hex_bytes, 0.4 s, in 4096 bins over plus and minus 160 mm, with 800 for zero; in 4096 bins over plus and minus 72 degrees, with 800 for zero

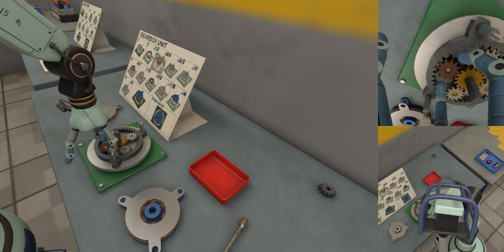R -250 408 405, 0 100 0, 78 0 62, 89, tips 0 -85 146, 31 18 147, -31 18 146. Base. Camera 465, 2 62 78, 100 -3 0

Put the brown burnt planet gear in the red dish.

8017FE85E800800800616800800800800800800800800800800800800
